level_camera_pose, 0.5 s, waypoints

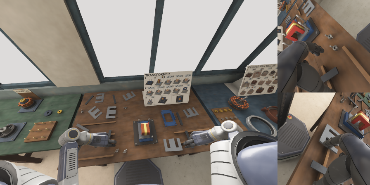R 365 687 137, 0 100 -2, -100 0 -9, 96, tips 16 -12 123, 23 104 125, 6 105 125, -10 40 66, -21 39 59. L -218 681 139, 0 99 12, -100 0 -2, 96, tips 15 12 123, 23 -106 124, 6 -106 125, -10 -40 66, -21 -39 60. Base. Camera 1539, 0 76 65, 100 0 0
R591672284500600498400500491096t500500500i500500500m500500500r500500500l500500500 L446670285500599512400500498096t500500500i500500500m500500500r500500500l500500500 B500500500

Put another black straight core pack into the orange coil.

R591673284500600498400500491068t500519501i500483501m500481500l501500499 Li499500501
